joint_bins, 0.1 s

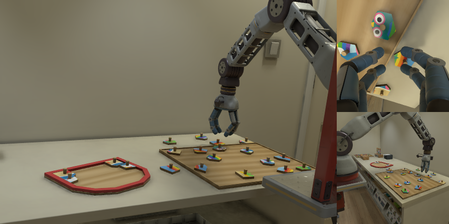R joints 6 50 84 1 47 -35, 920 -66 69, 0 1 -100, 88 47 0, 28, tips 18 -22 147, 18 22 146, -18 22 147, -18 -22 147. Torso joints 429. Camera -451 1001 478, 84 -50 -20, -49 -87 9

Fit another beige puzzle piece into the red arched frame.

136 134 115 129 135 101 56 128 128 128 128 128 128 128 128 128 128 128 128 128
